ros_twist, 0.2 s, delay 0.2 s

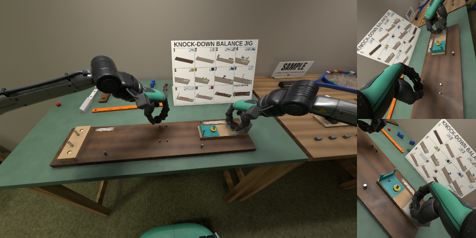R 449 -251 73, 1 0 -100, 95 30 1, 21, tips 15 29 123, 23 63 125, 7 67 125, -10 41 61, -21 41 56. L 472 34 107, 0 1 -100, -64 77 1, 23, tips 16 -27 125, 24 -64 125, 7 -66 126, -10 -41 61, -21 -40 56. Base. Head -5 38. Camera 145 -8 435, 69 -7 -72, -9 -100 1

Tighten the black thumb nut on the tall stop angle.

right_twist: {linear: {x: 0.002, y: -0.001, z: -0.001}, angular: {x: 0.00, y: -0.01, z: -1.24}}
right_gripper: {position: 0.006}
right_thumb: {thumb_x: 0.002, thumb_y: -0.006, thumb_z: 0.004}
right_index: {index_x: 0.000, index_y: 0.000, index_z: 0.000}
right_middle: {middle_x: 0.000, middle_y: 0.000, middle_z: 0.000}
right_ring: {ring_x: 0.000, ring_y: 0.003, ring_z: -0.006}
right_little: {little_x: -0.001, little_y: 0.000, little_z: -0.005}
left_twist: {linear: {x: 0.000, y: 0.000, z: 0.000}, angular: {x: 0.00, y: 0.00, z: 0.00}}
left_gripper: {position: 0.008}
left_thumb: {thumb_x: 0.000, thumb_y: 0.000, thumb_z: 0.000}
left_index: {index_x: 0.000, index_y: 0.000, index_z: 0.000}
left_middle: {middle_x: 0.000, middle_y: 0.000, middle_z: 0.000}
left_ring: {ring_x: 0.000, ring_y: 0.000, ring_z: 0.000}
left_little: {little_x: 0.000, little_y: 0.000, little_z: 0.000}
cmd_vel: {linear: {x: 0.000, y: 0.000}, angular: {z: 0.00}}
head: {pan: 0.00, tilt: 0.00}
